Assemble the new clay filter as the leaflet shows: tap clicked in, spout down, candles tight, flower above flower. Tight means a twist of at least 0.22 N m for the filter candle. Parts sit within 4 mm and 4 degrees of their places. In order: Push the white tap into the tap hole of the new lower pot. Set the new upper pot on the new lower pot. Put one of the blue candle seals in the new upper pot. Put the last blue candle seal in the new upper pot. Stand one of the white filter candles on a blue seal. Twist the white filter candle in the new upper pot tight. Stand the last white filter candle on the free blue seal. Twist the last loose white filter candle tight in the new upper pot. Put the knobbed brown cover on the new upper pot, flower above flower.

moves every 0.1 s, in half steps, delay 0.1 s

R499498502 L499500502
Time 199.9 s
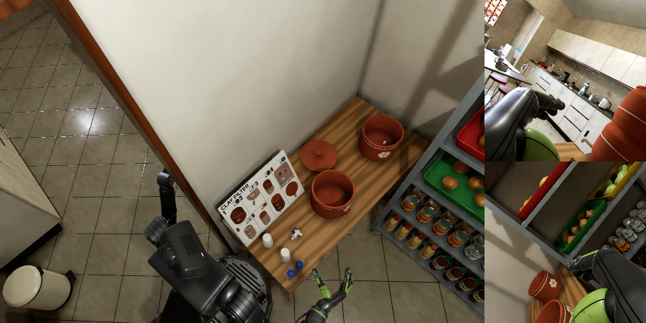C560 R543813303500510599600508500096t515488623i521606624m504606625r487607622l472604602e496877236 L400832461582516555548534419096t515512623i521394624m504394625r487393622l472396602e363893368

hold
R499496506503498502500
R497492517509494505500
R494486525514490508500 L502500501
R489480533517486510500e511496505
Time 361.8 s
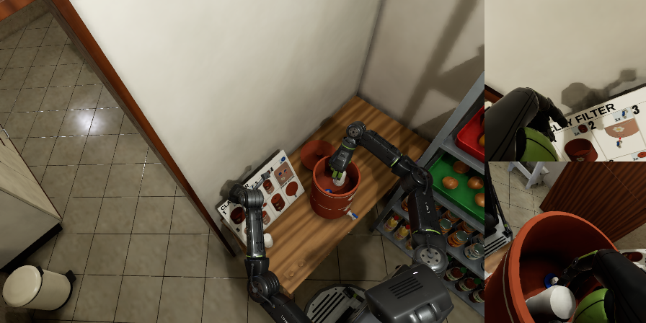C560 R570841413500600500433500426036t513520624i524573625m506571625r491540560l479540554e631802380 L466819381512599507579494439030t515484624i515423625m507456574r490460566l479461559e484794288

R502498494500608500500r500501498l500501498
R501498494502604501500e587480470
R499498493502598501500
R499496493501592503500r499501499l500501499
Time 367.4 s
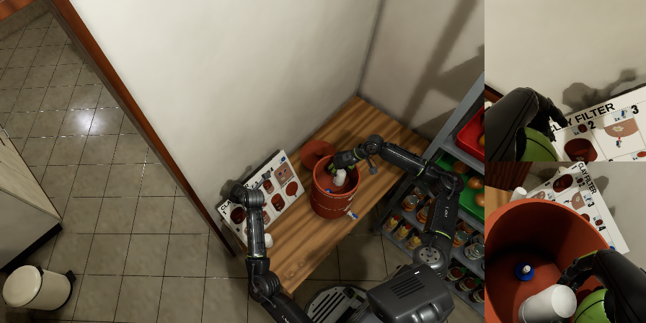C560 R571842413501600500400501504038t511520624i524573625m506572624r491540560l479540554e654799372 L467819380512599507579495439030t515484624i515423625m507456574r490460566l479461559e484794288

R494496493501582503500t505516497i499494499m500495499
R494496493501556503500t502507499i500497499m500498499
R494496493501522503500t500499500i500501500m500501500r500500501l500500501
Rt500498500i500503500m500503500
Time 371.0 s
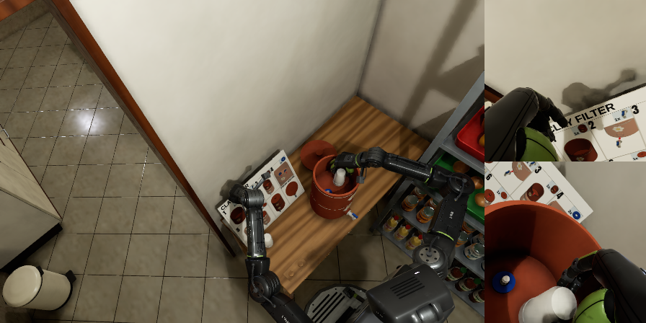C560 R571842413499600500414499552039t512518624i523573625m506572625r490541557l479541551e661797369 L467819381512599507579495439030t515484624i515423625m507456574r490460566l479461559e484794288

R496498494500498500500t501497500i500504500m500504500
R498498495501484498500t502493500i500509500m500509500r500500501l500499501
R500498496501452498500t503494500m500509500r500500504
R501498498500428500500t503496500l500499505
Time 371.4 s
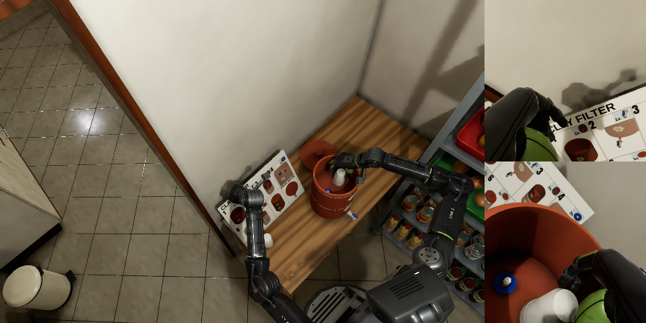C560 R570842412500600500410500543051t513513624i524579626m506578625r490541557l478540552e661797369 L466819380512599507579495439030t515484624i515423625m507456574r490460566l479461559e484794288

R503500499500416500500t502500500m501502500r500499506
R501500498500410500500
R499496497500402500500r500500504l500500502e423518532
R499496497500396500500r500500502l500500502
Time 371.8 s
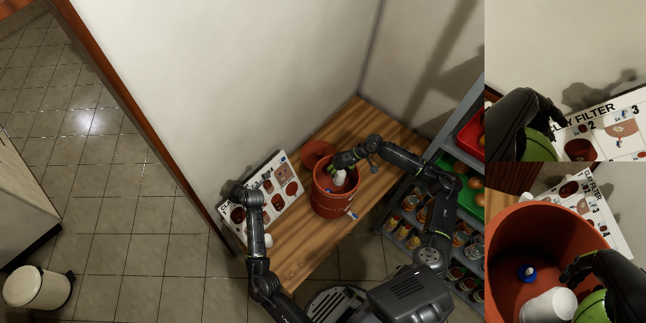C560 R571842412500600499402500480056t515511624i524582626m507582625r490540564l478540556e653800373 L467819381512599507579495439030t515484624i515423625m507456574r490460566l479461559e484794288

R499496497500392500500r500500502
R498498495501390498500l500500502
R500496496501406498500t500510500i500491500m500490500l501500502e392482519
R500496496501450498500t500512500i500488500m500488500
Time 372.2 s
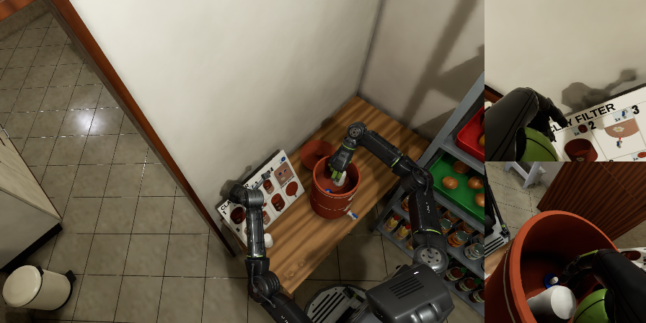C560 R570842412499600499452498412052t515513624i524580626m507580625r490540566l478539559e626801380 L466819381512599507579495439030t515484624i515423625m507456574r490460566l479461559e484794288

Rt500504500i500495500m500495500
R504498495501502498500t500505499i500499499m500499499r500501499l500500499
R503498497501522498500t501511498i499497499m499498499r500500497l500500497
R501498498503562499500t502517497i499493499m499494498
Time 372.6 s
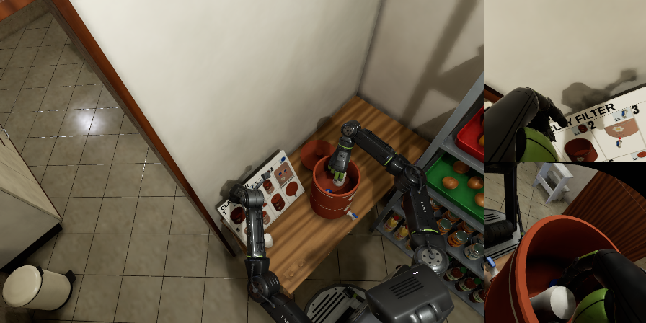C560 R570842413500600499452499412039t514520624i524574625m507573625r490540565l479540559e627800380 L467819380512599507579495439030t515484624i515423625m507456574r490460566l479461559e484794288

R500498496503596499500r500500497
R502496494500608500500t502517497i499491499m500493499r500500497l501501498
R501496494499608502500i499491498l501501498
R498496495501604503500t504517496m500493498r500500497l501501498
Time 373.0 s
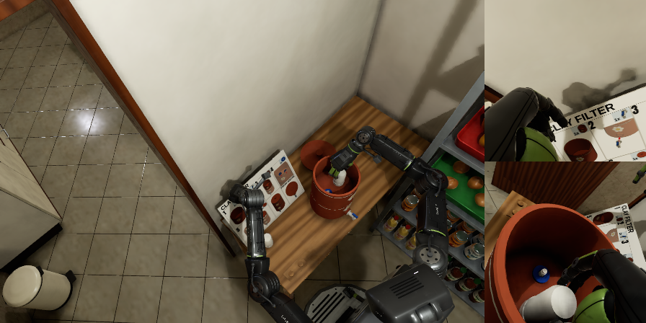C560 R571842413501600500405501469037t512521624i524573625m506572625r491540561l479540556e648801375 L467819381512599507579495439030t515484624i515423625m507456574r490460566l479461559e484794288

R498498495502598501500r500500497l500500498e569478471
R499498493502590501500
R497496492501584503500r500501497l500500498
R496496494501570503500t503510498i500495499m500496499r500500499
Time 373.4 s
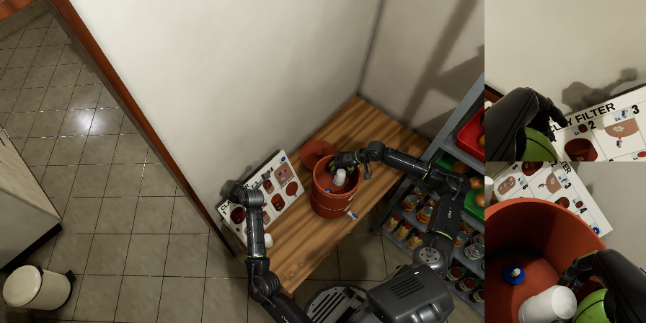C560 R571842413501600500405501530037t512521624i523573625m506572625r491540559l479540554e658797370 L466819380512599507579494439030t515484624i515423625m507456574r490460566l479461559e484794288

R496496494501536503500t501502500i500499500m500499500r500500501l500500501
R496496494500508500500t500498500i500502500m500502500
R496496494500498500500t501497500i500504500m500504500
R496498494500484500500t502492500i500508500m500509500r500500502l500500501
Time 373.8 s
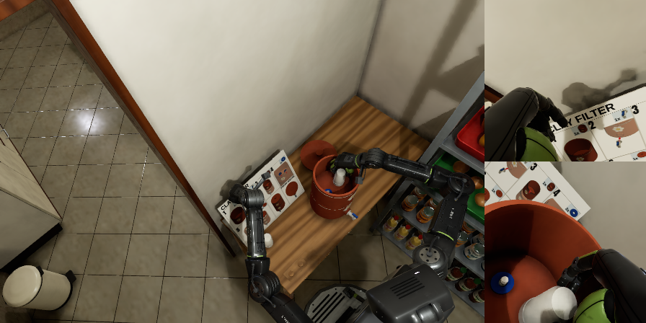C560 R571842413500600500414500551040t511518624i524574625m505573625r491540559l479540554e661796369 L466819380512599507579495439030t515484624i515423625m507456574r490460566l479461559e484794288

R498498495500454500500t504492500m501509500r500500503l501499502
R501498498500430500500t503494500m501506500r500500504l501498503
R500498500500416500500t502499500r499501503
R499498497500408500500r499501503l500500502
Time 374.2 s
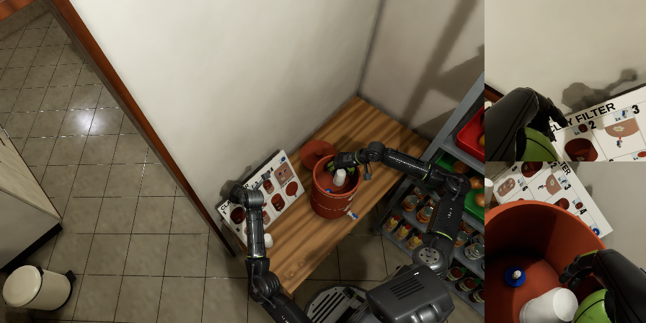C560 R570842412500600500401500515056t514511624i524581625m506582625r491540563l479539557e659798370 L466819380512599507579495439030t515484624i515423625m507456574r490460566l479461559e484794288

R499496497500402500500r500500502l500500502e426512531
R499496497500396500500r500500502
R500496496500392500500
R500496496500390500500l500500501
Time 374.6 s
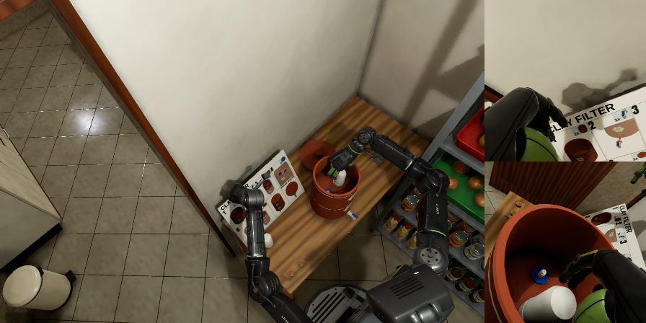C560 R570842412500600499424499435055t515512624i524582625m506582625r490540565l479539559e638801378 L466819381512599507579495439030t515484624i515423625m507456574r490460566l479461559e484794288

R500496496501408498500t500510500i500490500m500491500
R500496496501452498500t500512500i500488500m500488500
Rt500507500i500493500m500492500
Ri500502500m500502500
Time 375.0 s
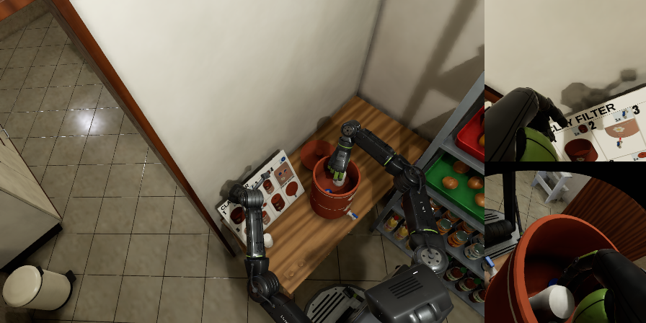C560 R570842413499600499457499410041t515517624i524574625m506572625r490540566l479539560e625800381 L466819381512599507579495439030t515484624i515423625m507456574r490460566l479461559e484794288

R502498494503520499500t501509498i499499499m500502499r500500497l500501498
R502500496503562499500t502516497i499495499m500497498l501500497
R502498496501596498500r500500497e597504483
R501496494500610500500t503517497i499492499m500494499r500500497l501501497
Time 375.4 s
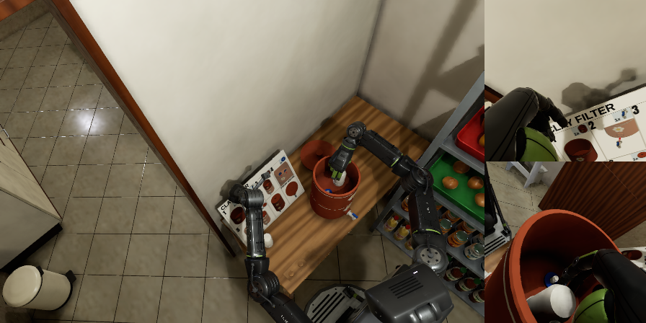C560 R570842413501600500425501434039t513520624i523575625m506573624r490540563l479539557e637801378 L466819381512599507579494439030t515484624i515423625m507456574r490460566l479461559e484794288

R501496492499610502500t503517497i499491499m500494499r500500497l501500497
R499496491501604503500
R497496492502598501500t505517497r500500497l500500498
R497496492501590503500t506517497l500500498
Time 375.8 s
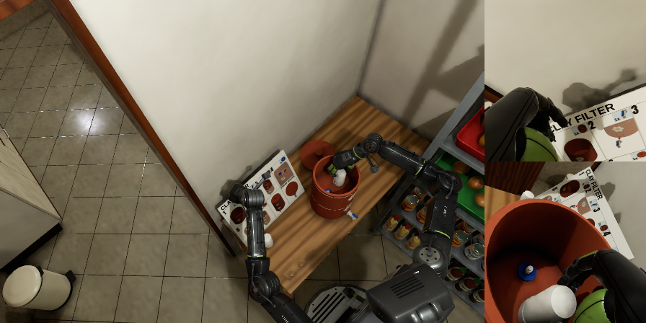C560 R571842413501600500400501498039t511520624i523574625m506573624r490540560l480539554e653800373 L467819381512599507579495439030t515484624i515423625m507456574r490460566l479461559e484794288

R497496492501584503500
R495496491501570503500t504511498i500495499m500497499
R494496493499536502500t500502500i500499500m500499500r500500501l500500501
Rt500498500i500502500m500502500
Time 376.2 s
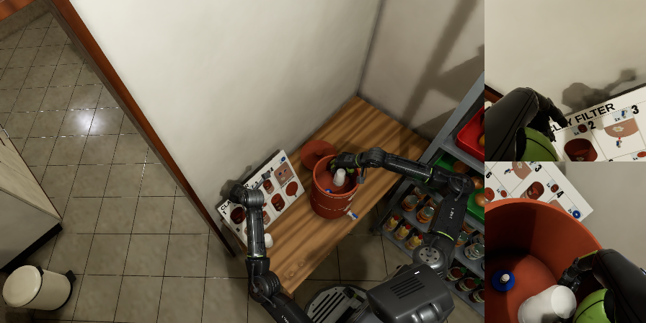C560 R571842413500600500414500551039t511519624i523574625m506573624r490540558l479539553e661797369 L467819381512599507579495439030t515484624i515423625m507456574r490460566l479461559e484794288

R494498493500498500500t501496500i500504500m500504500
R496498494502484501500t502493500i500508500m500508500r500500501l500500501
R498498495500454500500t505494500i500506500r500500503l500500502
R502498496500430500500t505495500r500500504e477500514
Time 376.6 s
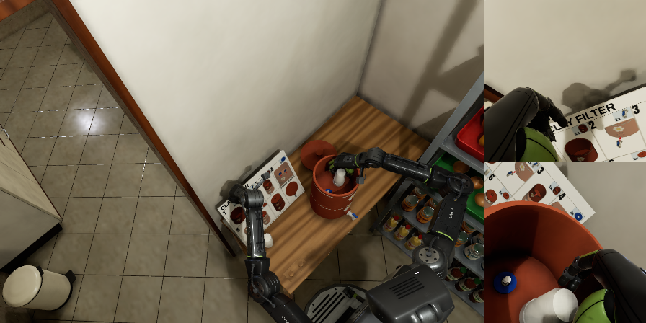C560 R570842412500600500407500537053t512512624i523581625m506580625r491540560l479539554e660797369 L466819380512599507579495439030t515484624i515423625m507456574r490460566l479461559e484794288

R501498498500418500500t503499500r500500504l500500502
R500496500500410500500m500501501r499501503l500500502
R499496497500402500500r500500502
R497496497500396500500r500500502l500500502
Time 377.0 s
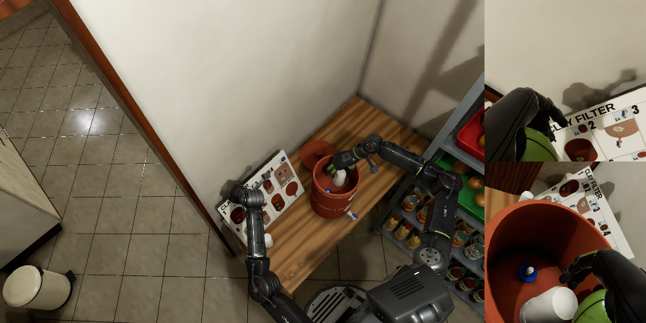C560 R571842412500600499404500471056t515511624i523581625m506582625r490540565l478539557e649800375 L466819381512599507579495439030t515484624i515423625m507456574r490460566l479461559e484794288

R500498496500392500500
R500496496500390500500l500500502
R500496496500406500500t500510501i500491500m500490500l501500502
R500496496501452498500t500513501i500488500m500488500
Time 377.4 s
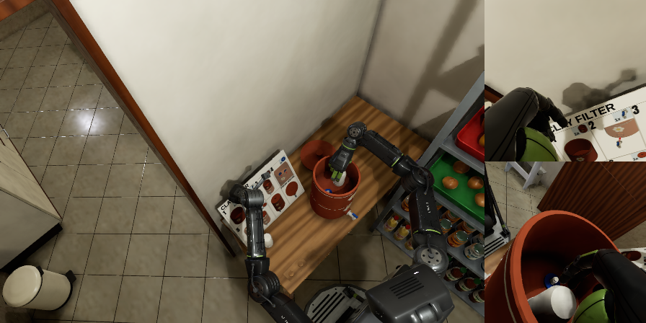C560 R570842412499600499452498412052t515513624i523580625m506580626r490540566l478539559e626801380 L466819381512599507579495439030t515484624i515423625m507456574r490460566l479461559e484794288

Rt500504500i500496500m500495500
Rt500504499i500501500m500501499r500500499l500500499
R502498496501502498500t501510497i500499499m500500498r500500497l500500497
Rt502516497i500495499m500495498
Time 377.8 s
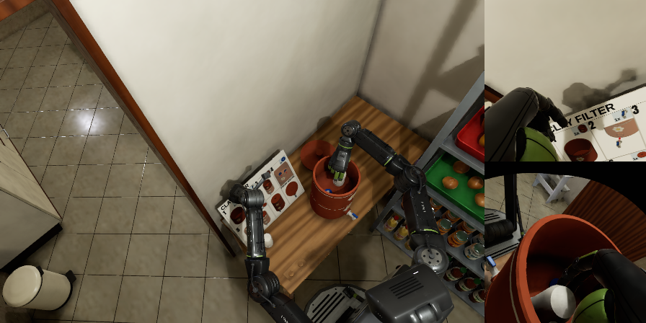C560 R571842413500600499457499410041t514518624i523574625m506575625r490540565l479539559e625800381 L467819381512599507579495439030t515484624i515423625m507456574r490460566l479461559e484794288

Rr500500497l501500497
Rt502517497i499492499m500492499r500500497l501501498
Rl501501498
R501496494502518501500t502517497i499492499r500500497l500500498
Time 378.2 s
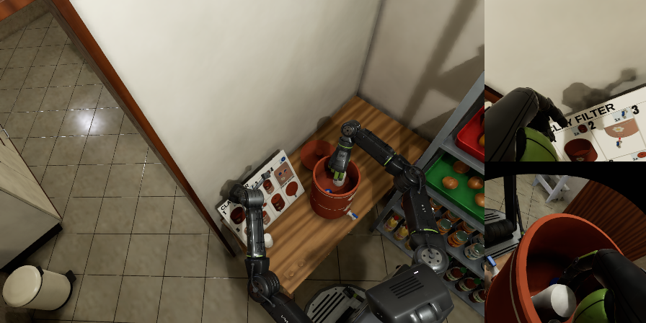C560 R570842413500600499457499410038t514520624i524573625m507573625r491540562l479540556e624800381 L466819381512599507579495439030t515484624i515423625m507456574r490460566l479461559e484794288

R501496494502556501500r500500497l500500498e560502493
R501496494500570500500t501511498i500496499m500496499r500500499l500500499
R501496494500542500500t501502500i500499500m500499500r500500501l500500501
Rt501499500i500502500m500502500
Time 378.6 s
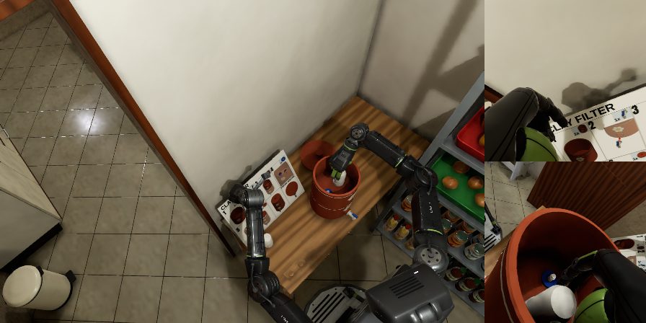C560 R571842413500600499427500431039t512519624i524572625m507573625r491540560l479540554e636801379 L467819381512599507579495439030t515484624i515423625m507456574r490460566l479461559e484794288

R498496495500500500500t502497500i500505500m500504500
R500498496500482500500t503494500i500509500m500508500r500500502l501500501
R500498496500444500500t503494500m500508500l500500502
R501498498500430500500t502501500i500495500m500496500r499500505l500499505
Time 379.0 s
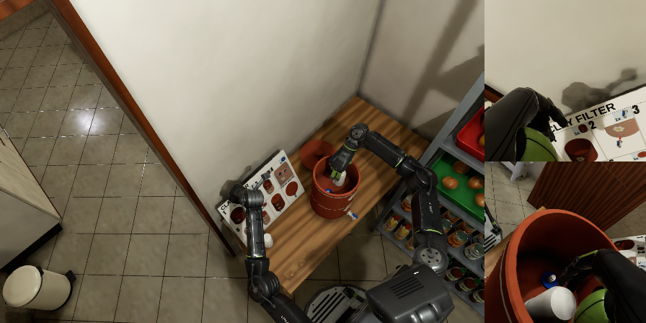C560 R571842412500600499435500424050t514514624i524579625m507578625r491540561l479540555e635801379 L466819380512599507579495439030t515484624i515423625m507456574r490460566l479461559e484794288

R499496497500458500500t501502500i500489500m500491500l500499504
Rt501506500i500499500m500499500
Rt501512499i499499499m500499499r500501499l500500499
R503498497500508500500t501518498i499496499m500497499r500500497l501500497
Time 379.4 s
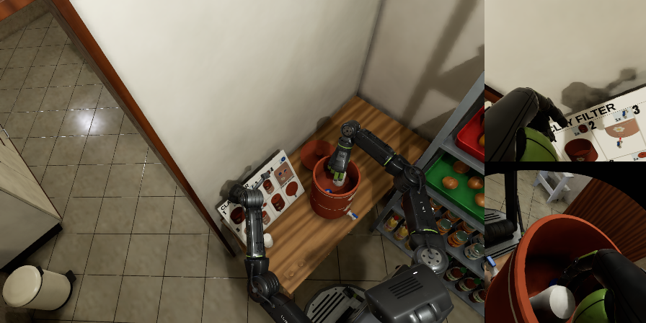C560 R570842412500600499457499410043t515517624i524576625m507576625r490540566l479539559e625800380 L466819380512599507579495439030t515484624i515423625m507456574r490460566l479461559e484794288

R500498496500516500500t501519497i499492499m499493498
R498496495500518500500m499494499r500500497l501501497
R498496495500512500500t503517497i499491499m500494499r500500497
Rm500494499l500500498
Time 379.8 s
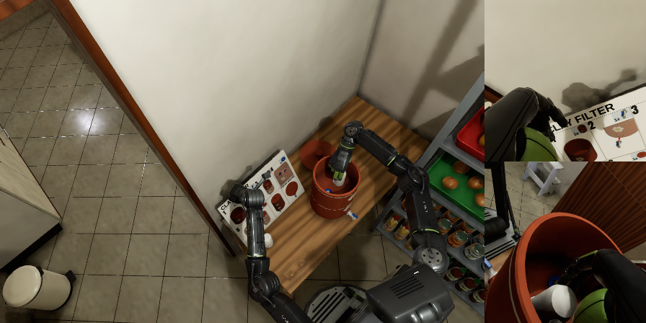C560 R571842413500600499448499414039t513520624i523575625m506573624r490540562l479539556e627801380 L467819381512599507579495439030t515484624i515423625m507456574r490460566l479461559e484794288

Rr500500497l500500498
Rt504518496l500500498
R498498495502508501500t504525494i499489498m499492498r500501497l500501498
R498498495502528501500t505531490i499485496m499488496l500501498
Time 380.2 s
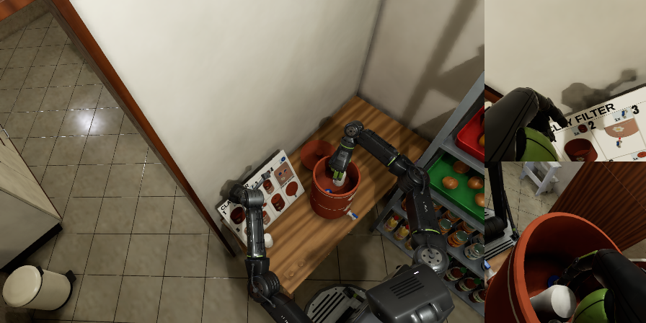C560 R571842413500600499446500416038t514520624i523574625m506572625r490540559l479540553e629801380 L466819381512599507579495439030t515484624i515423625m507456574r490460566l479461559e484794288

R499496493500536500500t505532490e535500495
R501496494500522500500t505533489i498484496m500487496r500501499l500501499
R498496495l500501499
Rt507533490r500501499
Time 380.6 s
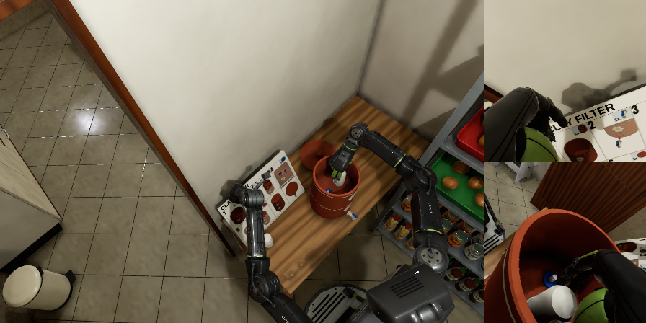C560 R571842413500600500433500426037t513520624i524573625m507572625r490541557l478541552e634801379 L466819381512599507579495439030t515484624i515423625m507456574r490460566l479461559e484794288

Rr500501499
R498496495500510500500t507531490i498485497m499488496
R498496495500528500500t507530491i499486497m499489496r499502499
R498496495499536502500
R499496493499522502500t507528492i499487497m499490497
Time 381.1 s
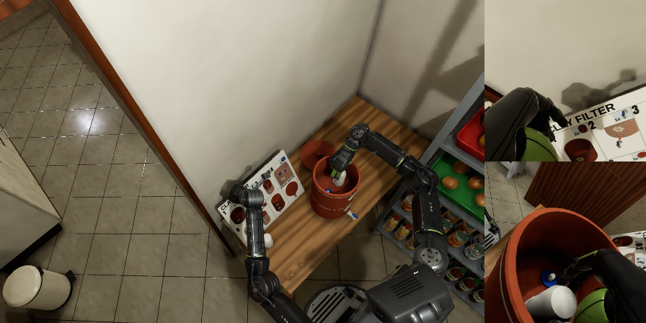C560 R571842413501600499424500435037t513520624i524573625m506572625r490543556l478542551e639801378 L466819381512599507579495439030t515484624i515423625m507456574r490460566l479461559e484794288

R498496495502508501500i498488497
Rt509527493
Rt509526493m499490497
R498496495500510500500i498489498
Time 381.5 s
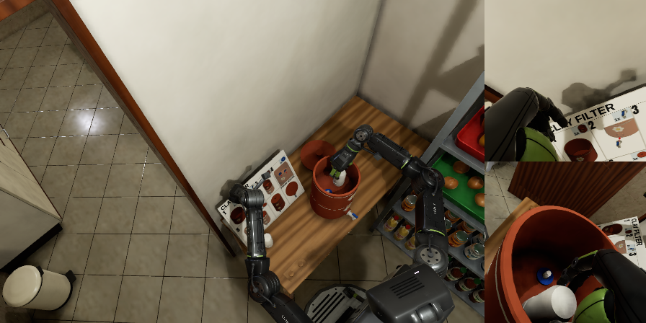C560 R571842413500600500420500440037t513520624i524573625m506572625r490543556l478542551e640801378 L466819381512599507579495439030t515484624i515423625m507456574r490460566l479461559e484794288

R498498495500528500500m500491497
R498498495499536502500t509527493i498488498
R498496495499524502500m500490497
hold
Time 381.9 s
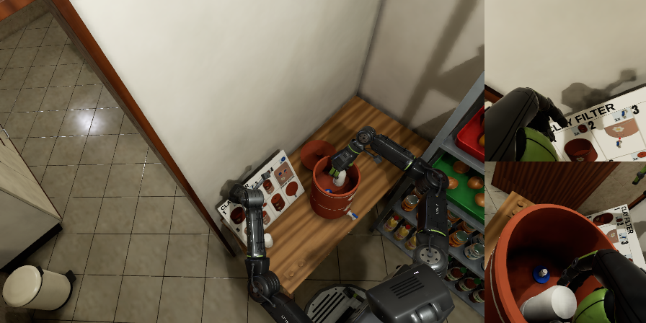C560 R571842413500600500411500455037t512520624i524572625m507572625r490543556l478542551e645801376 L467819380512599507579495439030t515484624i515423625m507456574r490460566l479461559e484794288

hold
Rt512526493i498490497m499490497
R498498495500506500500
R498498495500516500500
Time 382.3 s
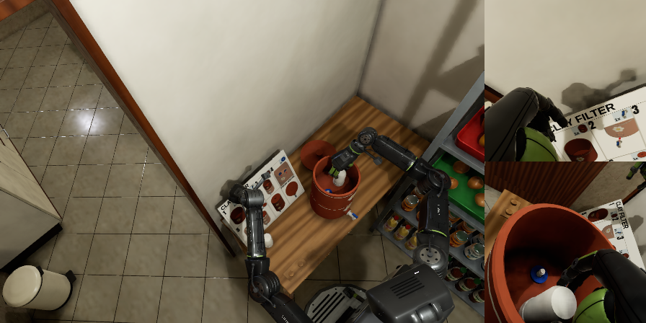C560 R571842413500600499410500456037t511520624i523572625m507572625r490543556l478542551e645801376 L466819381512599507579495439030t515484624i515423625m507456574r490460566l479461559e484794288

R498496495500520500500t513528493i499489498
Rt513530492i499488498m498489497
Rt514530491
hold
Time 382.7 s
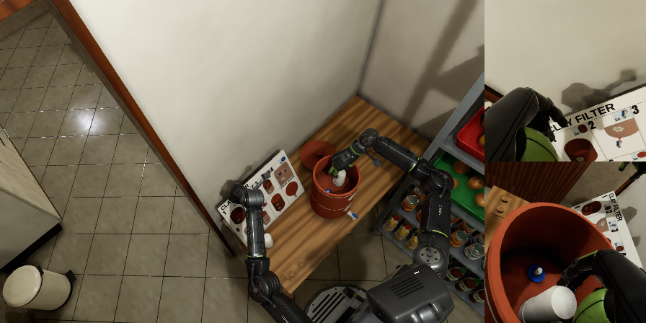C560 R571842413500600499407500464037t511520624i524572625m507572625r490543556l478542551e647801375 L466819381512599507579495439030t515484624i515423625m507456574r490460566l479461559e484794288

Rt514528492i498489497
R499498493500506500500t514527493m500490497
R499498493500516500500i498490498m500491497
R499496493500518500500t514526493
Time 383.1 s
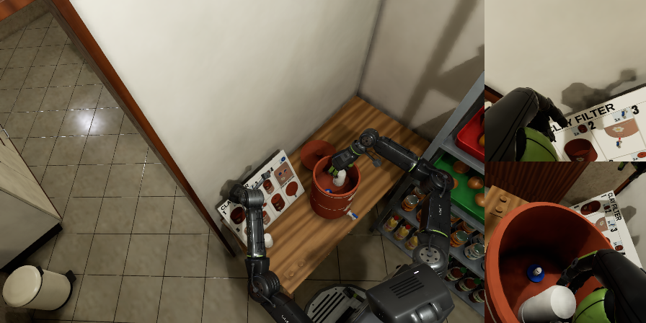C560 R571842413500600500406500466037t512520624i524572625m505572625r490543556l478542551e648801375 L466819381512599507579495439030t515484624i515423625m507456574r490460566l479461559e484794288

R499496493500512500500t514526493
hold
Rt512524494m500494499
Rm500495499
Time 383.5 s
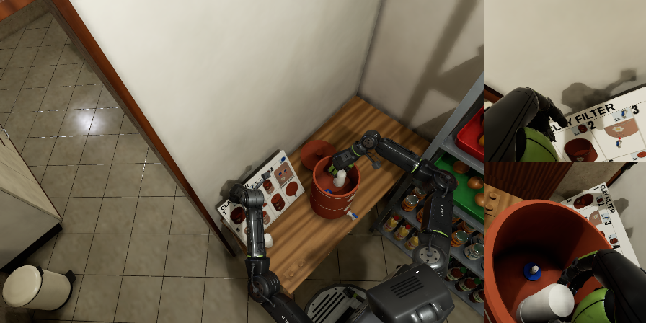C560 R571842413500600500404500473036t514521624i524572625m505570624r490543556l478542551e650801374 L466819381512599507579495439030t515484624i515423625m507456574r490460566l479461559e484794288

Rt507514497i498493499m500497499
Rt501502500i500499500m500499500
Rt500498500i500502500m500502500
R499498493t501497500i500504500m500504500
Rt502493500i500508500m500509500r500499501l500499501
Rt502492500i500508500m500509501r500499502l500500503
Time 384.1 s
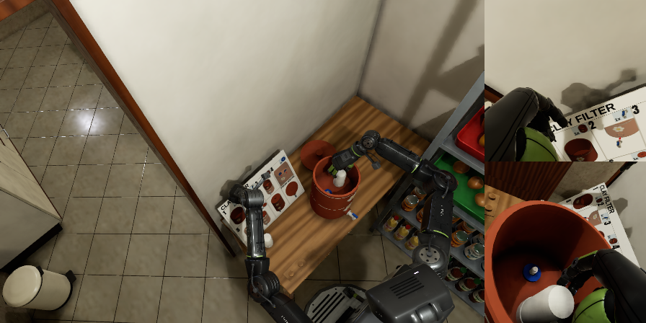C560 R570842412500600499404500473043t513516625i524575626m505573624r490543556l478542551e650801374 L466819380512599507579495439030t515484624i515423625m507456574r490460566l479461559e484794288

Rt502493500m501507501r500498506l500499504
Rt501498500i500502500r500499504
Rt500501500r500499506l501498505
Rm500501500r500499505
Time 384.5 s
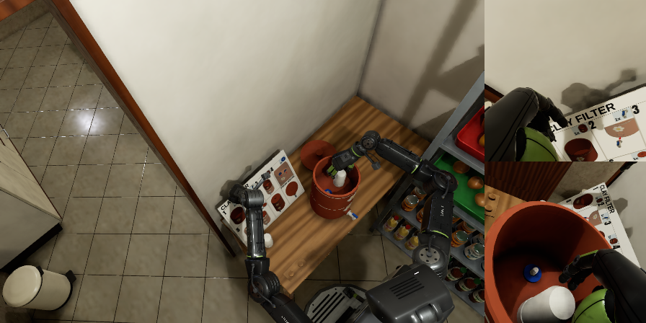C560 R570842412500600499404500473057t515510625i524582626m506581625r490541561l478540555e650801374 L466819380512599507579495439030t515484624i515423625m507456574r490460566l479461559e484794288

R499492497
R499478497t500501500l501500502
R500460496r500500501e497486503
R500434496e493476506
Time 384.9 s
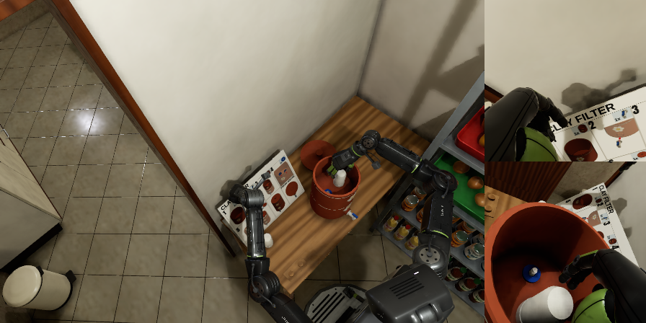C560 R570840412500600499404500473055t515511625i524582626m506582625r490540565l478539559e649800374 L466819380512599507579495439030t515484624i515423625m507456574r490460566l479461559e484794288

R496416494501502503500
R481414490502508510500
R463428484504514517500
R451452483504522521500
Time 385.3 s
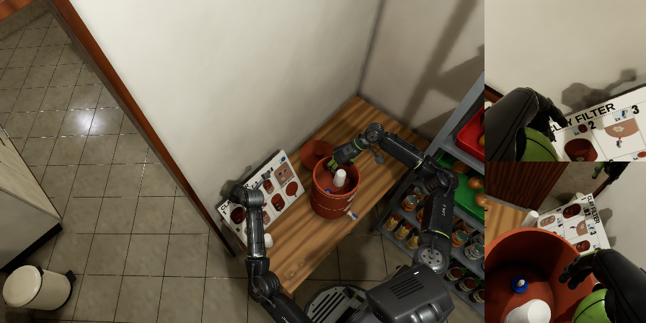C560 R567822411495600501403495477055t515512625i524582626m506582625r490540566l479539560e649795375 L466819380512599507579495439030t515484624i515423625m507456574r490460566l479461559e484794288

R443478480504524526500
R440492479505524528500
R440494479507526529500
R440494479507526529500
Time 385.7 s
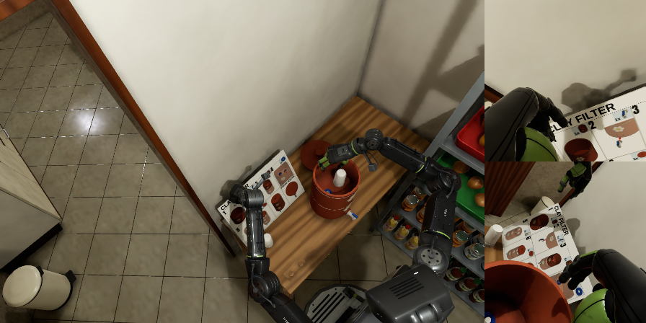C560 R554818408477597507403477495055t515512625i524582626m506582625r490540566l479539560e652796374 L466819380512599507579495439030t515484624i515423625m507456574r490460566l479461559e484794288

R440494479505526528500
R438494478505526528500
R438496478505524528500
R439496476507524529500
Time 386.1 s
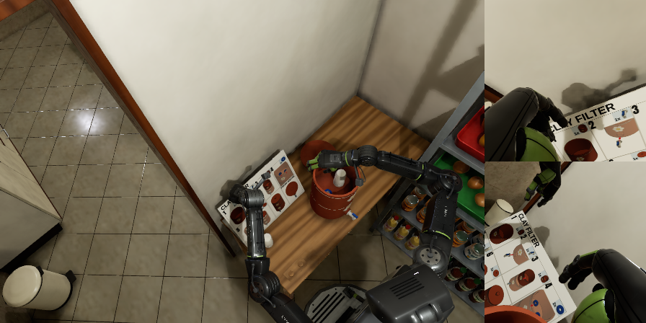C560 R539817405459590518411457512055t515512625i524582626m506582625r490540566l479539560e651799374 L466819380512599507579495439030t515484624i515423625m507456574r490460566l479461559e484794288

R439496476505524528500
R437494475505524528500
R436494477507526529500
R436494477507526529500
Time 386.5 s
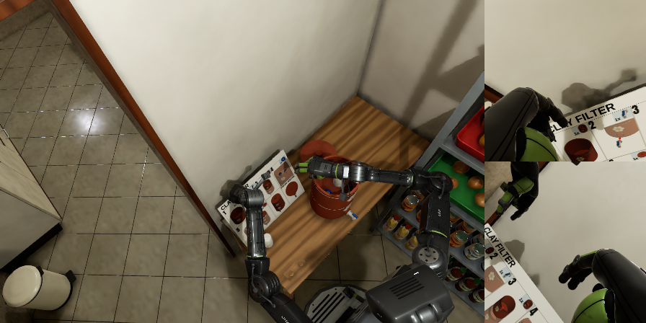C560 R525816401446578530425439524055t515512625i524582626m506582625r490540566l479539560e643810375 L466819380512599507579495439030t515484624i515423625m507456574r490460566l479461559e484794288

R437494480507526529500
R439494480507526529500e415588479
R443494480506526527500e414578472
R451494481506522522500
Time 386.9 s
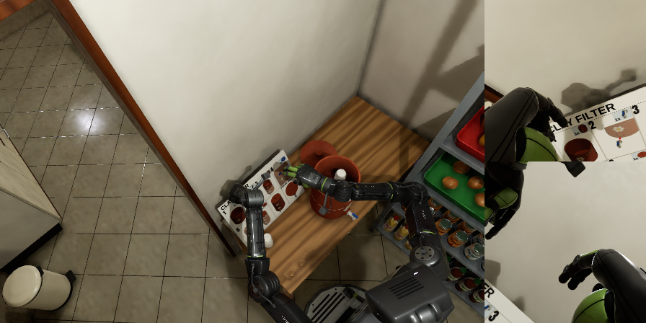C560 R511815397437564544446423534055t515512625i524582626m506582625r490540566l479539560e625828371 L466819380512599507579495439030t515484624i515423625m507456574r490460566l479461559e484794288

R467496486504516515500
hold
hold
hold
